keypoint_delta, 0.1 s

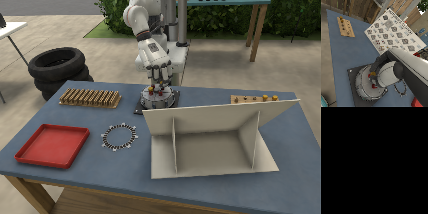R -30 531 822, 1 100 2, 53 2 -85, 10, tips 21 51 177, 34 82 178, 8 82 178, -15 61 79, -31 59 72. Base. Camera 636, -4 64 77, 100 7 0

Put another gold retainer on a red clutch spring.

R501500503508501490491500504t501515495i499494498m500492497r500500499l501500500 B500500500
